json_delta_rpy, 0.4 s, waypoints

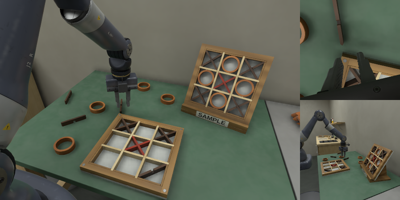R 541 -24 69, -1 0 -100, 52 -85 -1, 28. Base. Camera -3 -308 506, 78 25 -57, 32 -95 2

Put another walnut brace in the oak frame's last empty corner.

{"arm": {"position": {"x": 52.4, "y": 37.0, "z": -13.5}, "rotation": {"roll": 0.0, "pitch": -0.1, "yaw": -9.2}}, "base": {"forward": 0.0, "left": -0.1, "turn_left": 0.0}}
